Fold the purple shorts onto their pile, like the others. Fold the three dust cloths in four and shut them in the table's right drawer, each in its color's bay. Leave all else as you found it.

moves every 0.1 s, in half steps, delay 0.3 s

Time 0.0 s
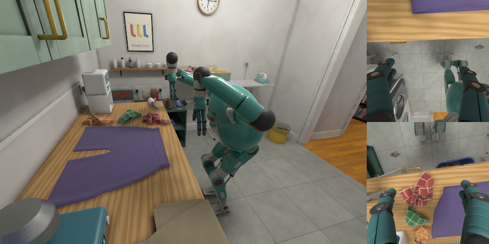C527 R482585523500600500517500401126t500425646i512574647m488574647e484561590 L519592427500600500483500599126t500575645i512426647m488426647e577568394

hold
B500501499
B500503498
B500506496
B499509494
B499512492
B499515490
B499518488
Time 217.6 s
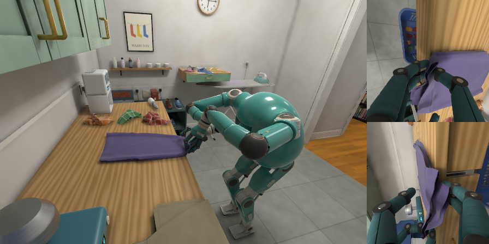C527 R503634462406523475522597506048t500467645i512533647m488532647e517616539 L509633434455588488415453477000t500510646i512495648m488496647e563584371

Rt500505500i500494500m500495500
Rt500505500i500494500m500495500
Rt500505500i500494500m500495500
Rt500505500i500494500m500495500
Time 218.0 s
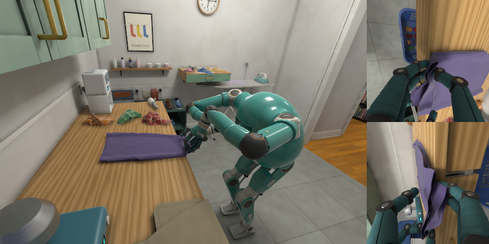C527 R503635462406524475523597506036t500473645i512527647m488526647e517616539 L509633434455588488415453477000t500510646i512495648m488496647e563584371

Rt500505500i500494500m500495500
Rt500505500i500494499m500495500
Rt500505500i500494499m500495500
Rt500505500i500494500m500495500
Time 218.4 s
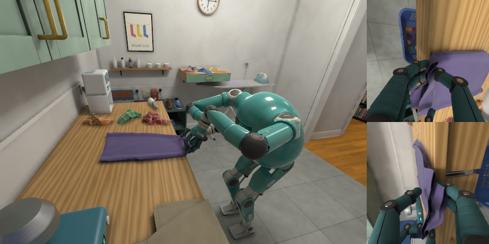C527 R503634462406524475523597506023t500480645i512520647m488520647e517616539 L509633434455588488415453477000t500510646i512495648m488496647e563584371

Rt500505500i500495500m500494500
Rt500505500i500495500m500494500
Rt500505500i500494500m500494500
Rt500505500i500494500m500494500
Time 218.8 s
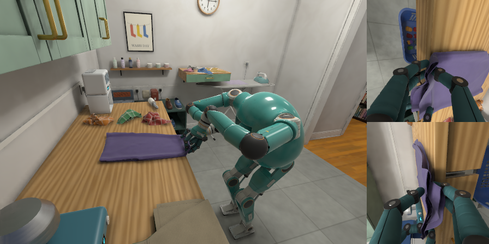C527 R503634462406524475523597506011t500486645i512513647m488514647e517616539 L509633434455588488415453477000t500510646i512495648m488496647e563584371

Rt500505500i500494500m500494500
Rt500506499i500493499m500493499
Rt500502499i500492499m500492499
Rt500507497i500493497m500493497
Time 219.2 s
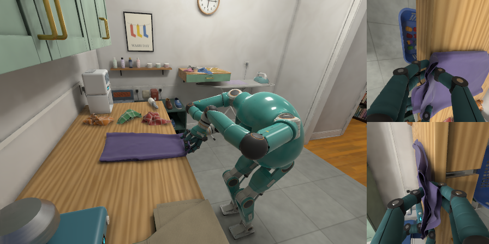C527 R503634462406524475523597506003t500489646i512509648m488509648e517616539 L509633434455588488415453477000t500510646i512495648m488496647e563584371

Rt500519491i500485493m500485493
Rt500529484i500479488m500478488
Rt500532481i500476486m500475486
hold
hold
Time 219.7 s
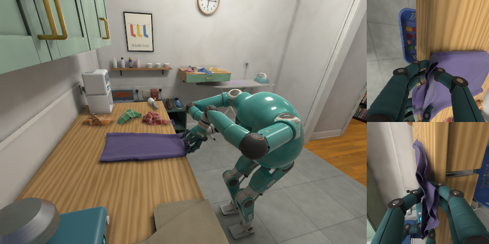C527 R503635462406524475523597506000t500489647i512506648m488506648e517616539 L509633434455588488415453477000t500510646i512495648m488496647e563584371

R502498502501500496500 L506496501500500502500
R506496503501498492500 L512490502
R509494504502498488500 L516486503499500504500
R510492502502500488500 L520486504501500506500
R510490502504500489500 L520484504501500506500
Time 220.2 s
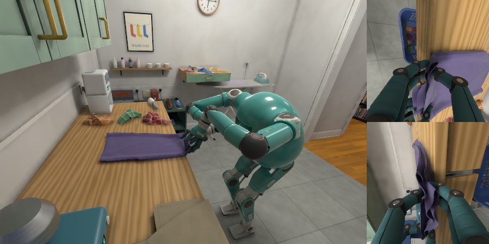C527 R503634462406525475524597507000t500490647i512506647m488506648e517616539 L510633434454588488415453477000t500510646i512495648m488496647e563584371

R509488504505500487500 L520482504499502504500
R509486504503500484500 L521478506499502504500
R511484504503500482500 L523476506501500506500
R515482505505498483500 L524476504501500506500
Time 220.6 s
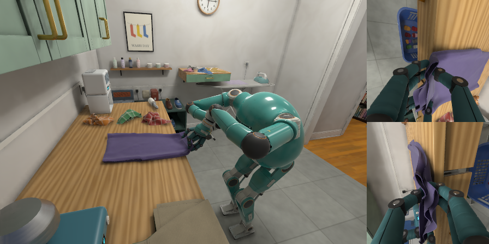C527 R505633462409533475532594509000t500490646i512506648m488506648e517615539 L514630435451586488417449477000t500510646i512495648m488496647e564582370

R515482505505498483500e493466497 L524474504499500506500
R515480507503500482500e488450498 L526472505499502506500
R517476507504500480500e490452498 L526470505501502504500
R519474508506500479500e492458499 L526470505501500504500
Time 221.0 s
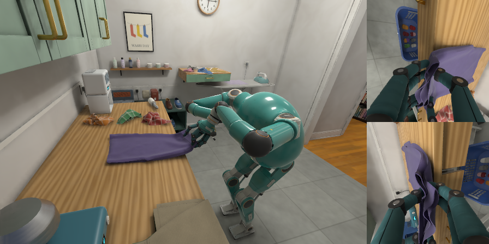C527 R508630463414545475544589512000t500490646i512506648m488506648e516613539 L518625436447584488419446478000t500510646i512495648m488496647e565580370

R519472510506500479500e493458503 L526466505499500506500
R519470510504500478500e495458503 L526466503499502506500
R521466508504500478500e496460501 L526466503501500506500
R523464508506500479500e498450500 L526468503
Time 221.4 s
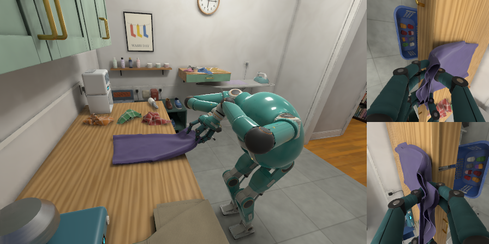C527 R512625464422558476556581515000t500490646i512506648m488506648e514603538 L523619438443582489421442479000t500510646i512495648m488496647e566576370

R522464510506500481500e499442506 L524466504500500500500
R520462512504500480500e502442511 L524466504501502496500
R520462510504500480500e504442513 L524466504501500496500
R523462508503500484500e508436510 L522468504501500496500
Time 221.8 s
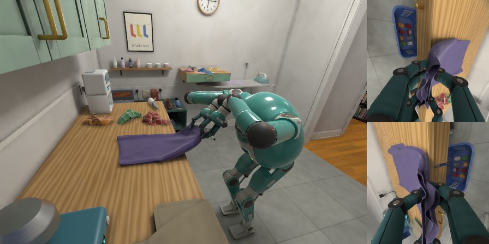C527 R518618466433570477568571519000t500490646i512506648m488507648e514593538 L529612439440579489423439479000t500510646i512495648m488496647e567571370

R525464509504502491500m500475486e509438508 L522468504501500494500e516460503
R522464510503502493500e511440506 L520470504e520456500
R523464508501500492500e514442511 L518472503501498496500e514466503
R521464508501500494500e516442511 L516474503501500494500e510478502
